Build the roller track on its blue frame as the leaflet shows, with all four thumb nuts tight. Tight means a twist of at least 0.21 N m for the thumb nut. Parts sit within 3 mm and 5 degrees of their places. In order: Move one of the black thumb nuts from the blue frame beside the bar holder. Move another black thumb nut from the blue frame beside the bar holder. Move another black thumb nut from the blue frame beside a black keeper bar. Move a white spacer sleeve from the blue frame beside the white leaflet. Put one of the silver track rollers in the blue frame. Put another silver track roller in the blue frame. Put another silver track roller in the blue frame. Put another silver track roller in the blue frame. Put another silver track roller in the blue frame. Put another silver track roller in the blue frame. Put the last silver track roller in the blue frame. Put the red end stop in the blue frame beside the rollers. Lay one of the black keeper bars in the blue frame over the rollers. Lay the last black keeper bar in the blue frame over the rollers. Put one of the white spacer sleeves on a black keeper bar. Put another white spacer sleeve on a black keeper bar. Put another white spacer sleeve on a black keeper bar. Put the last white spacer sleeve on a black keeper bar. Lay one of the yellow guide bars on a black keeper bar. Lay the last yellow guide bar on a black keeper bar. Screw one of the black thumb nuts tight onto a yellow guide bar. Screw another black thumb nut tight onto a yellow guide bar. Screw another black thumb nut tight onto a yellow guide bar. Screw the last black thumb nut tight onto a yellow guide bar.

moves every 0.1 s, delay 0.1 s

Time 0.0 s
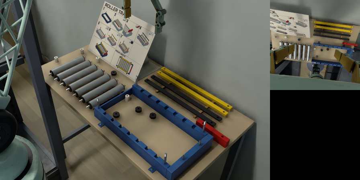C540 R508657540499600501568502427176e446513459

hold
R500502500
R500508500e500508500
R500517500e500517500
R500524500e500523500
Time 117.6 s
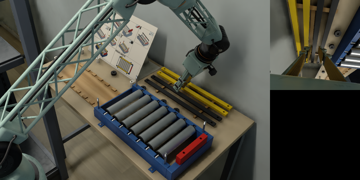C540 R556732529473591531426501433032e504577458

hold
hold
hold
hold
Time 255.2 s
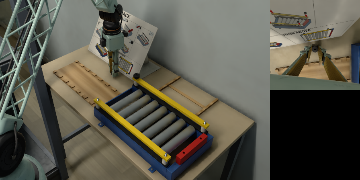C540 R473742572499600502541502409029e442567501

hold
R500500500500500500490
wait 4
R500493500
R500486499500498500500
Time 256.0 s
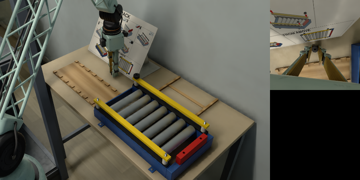C540 R473742572499600502541502409028e442566501

R499479493500492500500
R498478485500486500500
R496478476499478500500
R495479471499472500500
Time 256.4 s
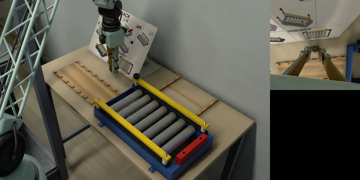C540 R472734569499600503550503414028e441561496

R494483469499468500500
R494485468499467500500
R494487468498467500500
R495488468498468500500
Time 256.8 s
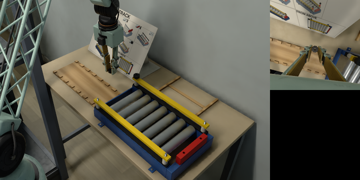C540 R470726555499600503586503449028e437550483

R496488468498467500500
R496488468498467500500
R496488468498467500500
R496489467498467500500
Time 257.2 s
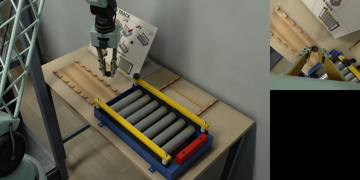C540 R468721543499600502599501489028e435544476

R495488467498467501500
R495488468498468501500
R495488468498468500500
R495488468499467500500
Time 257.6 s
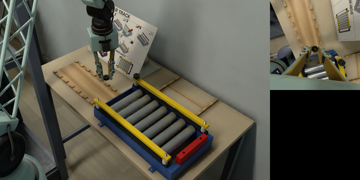C540 R466717530498600500593501536028e433537466

R495488467499467500500
R496488467498467500500
R495488467498467500500
R494489468498467500500
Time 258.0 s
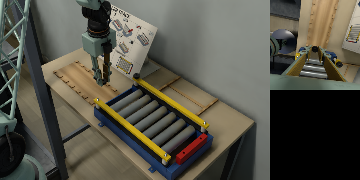C540 R464711514499600500561500579028e428530451

R494490468499467500500
R495492468499467500500
R496494470498469500500
R496495473498472500500
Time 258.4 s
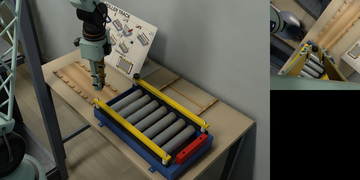C540 R461707500500600500517500599028e425525441

R496500478498477500500
R497505483499483500500
R499510490499490500500
R500510496499496500500
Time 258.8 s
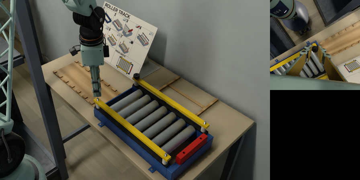C540 R460708492500600499486501599028e424524438

R500506499
hold
hold
hold
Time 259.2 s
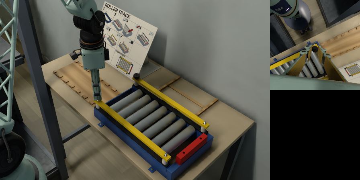C540 R460710491500600498484502599028e425525439

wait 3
R500502500
R500504500
R500506500
R500507500
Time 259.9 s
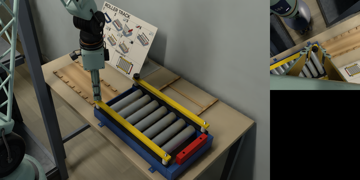C540 R460711491500600499485501599028e426525440

hold
R500502500
hold
hold
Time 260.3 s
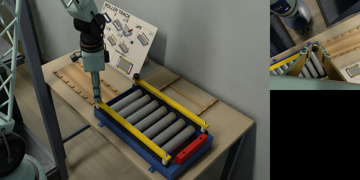C540 R460712491500600499485501599028e427526441

R500502500500506500500
R500503500500513500500
R500503500500525500500
R500502500500536500500
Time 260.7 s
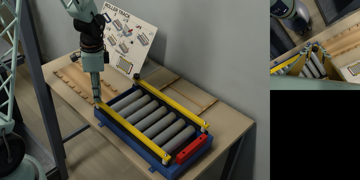C540 R460713491500600498497502600028e427526442

R500502500500542500500
R500502500500543500500
R500502500500542500500
R500502500500543500500
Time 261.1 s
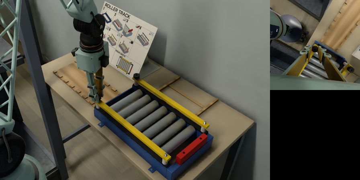C540 R460713491499600498554502584028e427526442

R500502499500543500500
R500502499500543500500
R500501499500542500500
R500501499500543501500
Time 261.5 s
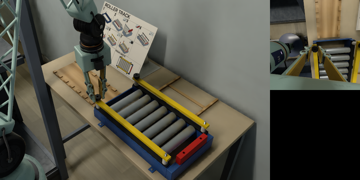C540 R460713492499600499590501544028e427526442

R500501499500543500500
R500501499500542500500
R499502499500542500500
R500502499500542500500
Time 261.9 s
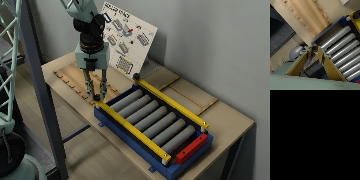C540 R460713492498600501597502476028e427526442

R500502499500543501500
R500502499500543501500
R499502499500542500500
R499502499500542500500
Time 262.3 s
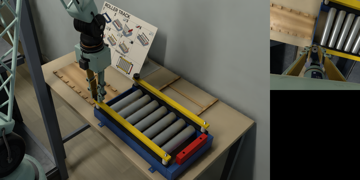C540 R460713492499600501571502429028e427526442

R499502499500543501500
R499502499500543501500
R499502500500542501500
R499502500500542501500
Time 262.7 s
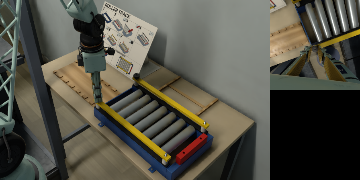C540 R460713492500600502509502400028e427526442

R499502500500543501500
R499502500501542501500
R499502500501543501500
R499502500501542501500
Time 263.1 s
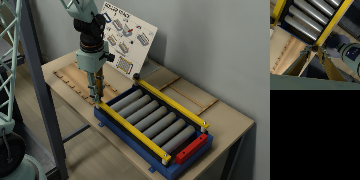C540 R460713491501600502456502410028e427526442

R499502500501543500500
R499502500500542500500
R499502500501542501500
R499502500501543500500
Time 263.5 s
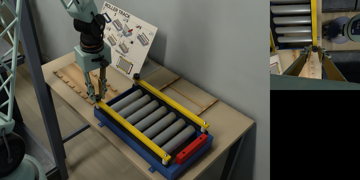C540 R460713491502600501409502459028e427526442

R499502500500543500500
R499502500500542500515
R500502500500534500509
R500502500500520500500
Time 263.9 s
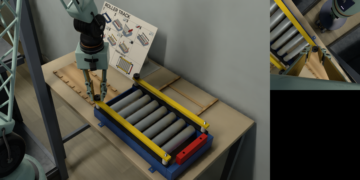C540 R460713491502600500402502518029e427526442

R500502501500508500500
hold
hold
hold
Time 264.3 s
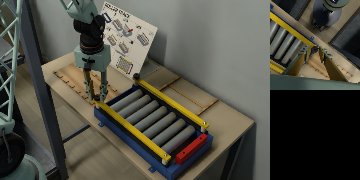C540 R460714491502600500405502530038e428526443

hold
hold
R500500500500483500500
R500500500500466500500
R500500500500458500500
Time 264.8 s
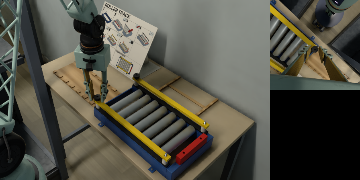C540 R460714491502600500401502514038e428526443

R500500500500458500500
R501499500500458500500
R501499500500458500500
R500500500500458500500
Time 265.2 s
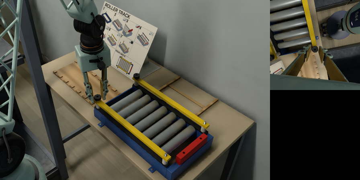C540 R460714491502600501411502454038e428526442

R499501500500458500500
R499500500500457500500
R500500500500457500500
R500500500500458500500
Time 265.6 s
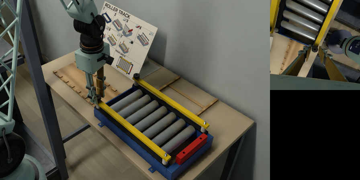C540 R460714491501600502455502411038e427526442

R501500500500459500500
R500499500500458500500
R500499500500458500500
R500499500500458500500
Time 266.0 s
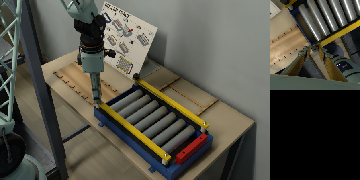C540 R460714492499600502515502401038e428526442

R500500500500458500500
R500500500500458500500
R500500500500458500500
R500500500500458500500
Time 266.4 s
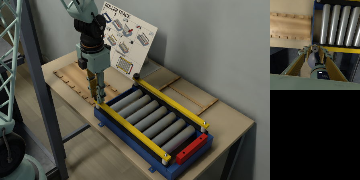C540 R460713492498600501569502428038e428526442

R500500500500458500500
R500500500500458499500
R500500500500458499500
R500500500500458500500
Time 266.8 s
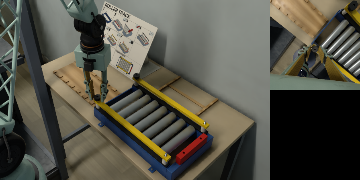C540 R460713492498600500598502481038e427526442

R500500500500458500500
R500500500500458500500
R500500500500458500500
R500500500500458500500
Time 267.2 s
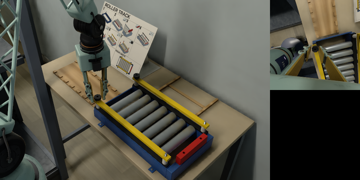C540 R460713491499600499591502542038e427526442

R500500500500458500500
R500500500500458500500
R500500500500458500500
R500500500500458500500
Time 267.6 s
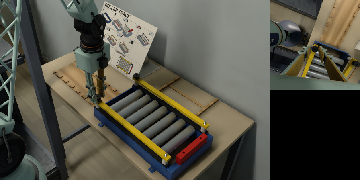C540 R460713491499600498549502587038e427526442

R500500500500458500500
R500500500500458500500
R500500500500458500500
R500500500501458500500
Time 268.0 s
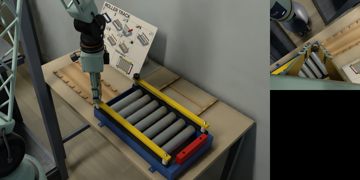C540 R460713491500600498482502598038e427526442

R500500500501458500488
R500500499500467500500
R500500500500480500500
R500500501500492500500
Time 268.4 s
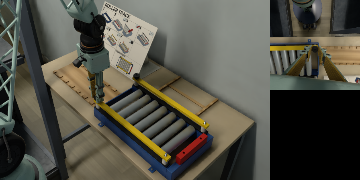C540 R460713491501600499441501581029e427526442

R500500501500498500500
R500500501500500500495
hold
hold
R500500501500511500500
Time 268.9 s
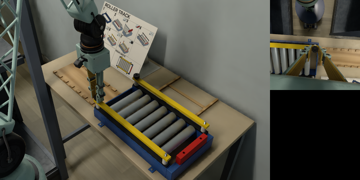C540 R460713491501600499437501578029e427526442

R500500501500528500500
R500500501500540500500
R500500501500543500500
R500500500500543500500
